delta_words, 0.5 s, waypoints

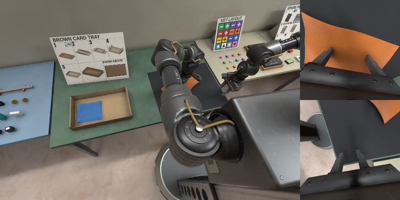R 494 743 486, -17 98 -4, -25 0 97, 38. L 256 809 567, 0 100 1, -66 0 -75, 100. Base. Camera 1606, 4 88 48, 100 -4 0

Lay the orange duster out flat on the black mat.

R right 0 close 1 L right 8 near 38 ccw 33 B500500500
